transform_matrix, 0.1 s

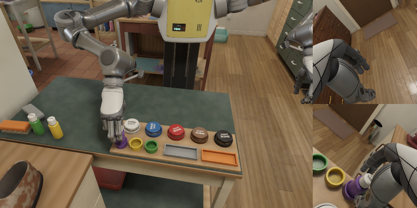R 726 -272 883, 2 0 -100, 100 -4 2, 53, tips 13 17 134, 26 85 135, 7 85 135, -11 44 71. L 565 401 922, 0 0 -100, -100 -9 0, 42, tips 14 -21 135, 25 -80 135, 7 -80 135, -12 -81 131. Base. Camera 1193 -137 1376, -78 -2 -63, -2 100 0
right matrix: 0.035 0.999 0.016 0.726 0.999 -0.035 -0.002 -0.272 -0.001 0.016 -1.000 0.883; gripper: 0.053; thumb: 0.013 0.017 0.134; index: 0.026 0.085 0.135; middle: 0.007 0.085 0.135; ring: -0.011 0.044 0.071
left matrix: 0.085 -0.996 0.001 0.565 -0.996 -0.085 0.000 0.401 0.000 -0.001 -1.000 0.922; gripper: 0.042; thumb: 0.014 -0.021 0.135; index: 0.025 -0.080 0.135; middle: 0.007 -0.080 0.135; ring: -0.012 -0.081 0.131
base: 0.000 0.000 0.000

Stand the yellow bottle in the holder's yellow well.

right matrix: 0.035 0.999 0.016 0.725 0.999 -0.035 -0.002 -0.275 -0.002 0.016 -1.000 0.903; gripper: 0.057; thumb: 0.013 0.015 0.134; index: 0.026 0.087 0.135; middle: 0.007 0.087 0.135; ring: -0.011 0.044 0.070
left gripper: 0.043; thumb: 0.013 -0.021 0.134
